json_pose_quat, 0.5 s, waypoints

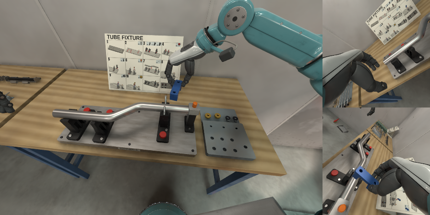R 492 -131 1076, 0 0 -100, 45 89 0, 20, tips 15 29 124, 23 65 125, 6 64 126. L 399 361 1097, 0 0 -100, -98 17 0, 50, tips 15 -14 125, 24 -80 126, 7 -79 125. Base. Camera 155 -13 1337, 66 -11 -75, -17 -99 0
{"right": {"position": [0.492, -0.131, 1.076], "rotation": [0.002, 0.233, 0.972, 0.000], "gripper": 0.020, "thumb": [0.015, 0.029, 0.124], "index": [0.023, 0.065, 0.125], "middle": [0.006, 0.064, 0.126]}, "left": {"position": [0.399, 0.361, 1.097], "rotation": [0.002, -0.643, 0.766, 0.000], "gripper": 0.050, "thumb": [0.015, -0.014, 0.125], "index": [0.024, -0.080, 0.126], "middle": [0.007, -0.079, 0.125]}, "base": [0.000, 0.000, 0.000]}

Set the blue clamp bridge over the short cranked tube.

{"right": {"position": [0.490, -0.088, 1.054], "rotation": [0.003, 0.140, 0.990, 0.003], "gripper": 0.006, "thumb": [0.016, 0.050, 0.118], "index": [0.022, 0.055, 0.122], "middle": [0.005, 0.053, 0.122]}, "left": {"position": [0.399, 0.362, 1.097]}}
